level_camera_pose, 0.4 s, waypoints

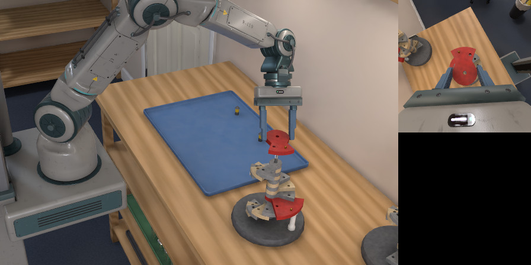R 220 750 1113, 4 87 -50, -100 0 -7, 58. Base. Camera 1024, 2 56 83, 100 -3 0
R555687528504587450400500493058 B500500500

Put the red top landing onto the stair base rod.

R555692525503587450400500495048
